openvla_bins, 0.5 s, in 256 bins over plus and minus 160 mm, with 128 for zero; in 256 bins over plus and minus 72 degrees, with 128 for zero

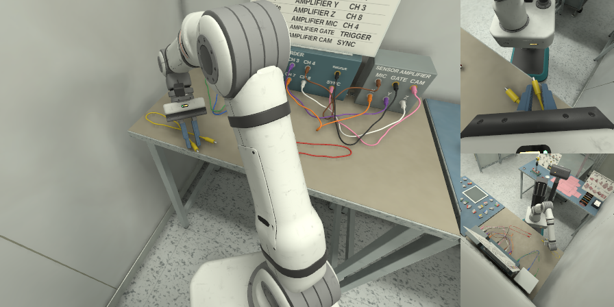R -108 -31 634, 20 96 21, -95 24 -21, 18. Base. Head -10 49. Camera 475, 0 -65 -76

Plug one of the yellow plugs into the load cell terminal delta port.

128 128 128 128 128 128 0 128 128 128 128 128
